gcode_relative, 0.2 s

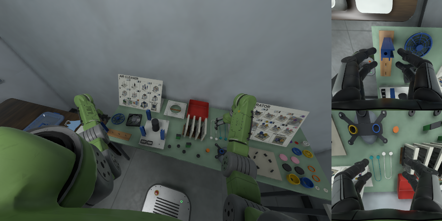R 578 -246 210, 0 0 -100, 0 100 0, 78, tips 18 -47 146, 18 47 147, -18 47 147, -18 -47 147. L 418 611 132, 0 0 -100, 100 2 0, 46, tips 18 31 147, 18 -31 146, -18 -31 146, -18 31 147. Base. Head 16 52. Camera 107 22 879, 59 17 -79, 27 -96 0

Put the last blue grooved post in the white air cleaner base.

T1 G91 G1 X0.0 Y-0.3 Z-0.1 A0.0 B0.0 C0.0 S78.3
T2 G91 G1 X0.0 Y0.0 Z0.0 A0.0 B0.0 C0.0 S37.6
T2 M100 (thumb) 0.0 -5.4 0.4
T2 M100 (index) 0.0 4.7 0.1
T2 M100 (middle) 0.0 5.0 0.5
T2 M100 (ring) 0.0 -5.2 0.0
